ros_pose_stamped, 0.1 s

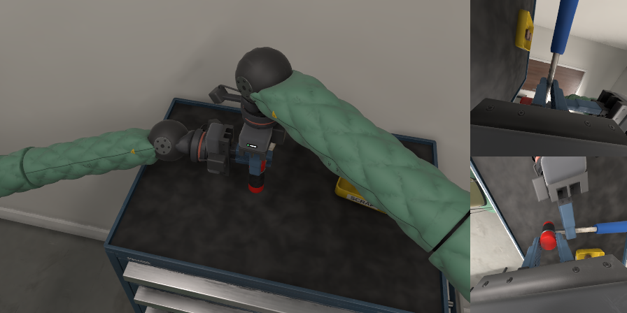R 681 -235 168, -1 0 -100, 100 8 -1, 29. L 728 -238 126, 14 -99 0, 1 0 100, 10. Camera 177 -386 817, 59 23 -77, 36 -93 0
right_pose: {position: {x: 0.6813, y: -0.2352, z: 0.1679}, orientation: {x: -0.677, y: -0.736, z: 0.004, w: 0.004}}
right_gripper: {position: 0.0293}
left_pose: {position: {x: 0.7280, y: -0.2382, z: 0.1255}, orientation: {x: 0.705, y: 0.051, z: 0.046, w: 0.705}}
left_gripper: {position: 0.0102}

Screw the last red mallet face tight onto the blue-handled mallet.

right_pose: {position: {x: 0.6812, y: -0.2360, z: 0.1702}, orientation: {x: -0.677, y: -0.736, z: 0.000, w: 0.003}}
right_gripper: {position: 0.0003}
left_pose: {position: {x: 0.7281, y: -0.2389, z: 0.1253}, orientation: {x: 0.705, y: 0.050, z: 0.050, w: 0.706}}
left_gripper: {position: 0.0003}
